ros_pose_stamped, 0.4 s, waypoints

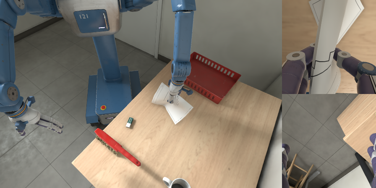R 670 -225 198, 2 0 -100, 0 100 0, 126, tips 0 -75 146, 12 74 147, -12 74 147. L 521 377 86, 0 0 -100, 71 -71 0, 0, tips 0 11 146, 12 -3 147, -12 -2 148. Camera 997 153 799, -60 6 -80, 13 99 -2
right_pose: {position: {x: 0.6703, y: -0.2250, z: 0.1982}, orientation: {x: 0.000, y: 1.000, z: 0.001, w: 0.012}}
right_gripper: {position: 0.1261}
right_thumb: {thumb_x: 0.0000, thumb_y: -0.0749, thumb_z: 0.1456}
right_index: {index_x: 0.0115, index_y: 0.0736, index_z: 0.1467}
right_middle: {middle_x: -0.0115, middle_y: 0.0736, middle_z: 0.1467}
left_pose: {position: {x: 0.5213, y: 0.3765, z: 0.0860}, orientation: {x: 0.924, y: 0.382, z: 0.001, w: 0.001}}
left_gripper: {position: 0.0000}
left_thumb: {thumb_x: 0.0000, thumb_y: 0.0108, thumb_z: 0.1464}
left_index: {index_x: 0.0115, index_y: -0.0030, index_z: 0.1471}
left_middle: {middle_x: -0.0115, middle_y: -0.0023, middle_z: 0.1478}

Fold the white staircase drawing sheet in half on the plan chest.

right_pose: {position: {x: 0.6704, y: -0.2250, z: 0.1982}, orientation: {x: 0.000, y: 1.000, z: 0.001, w: 0.012}}
left_pose: {position: {x: 0.5196, y: 0.3794, z: 0.0980}, orientation: {x: 0.920, y: 0.383, z: -0.029, w: -0.076}}
left_thumb: {thumb_x: 0.0000, thumb_y: 0.0103, thumb_z: 0.1449}
left_index: {index_x: 0.0115, index_y: -0.0075, index_z: 0.1466}
left_middle: {middle_x: -0.0115, middle_y: -0.0063, middle_z: 0.1463}
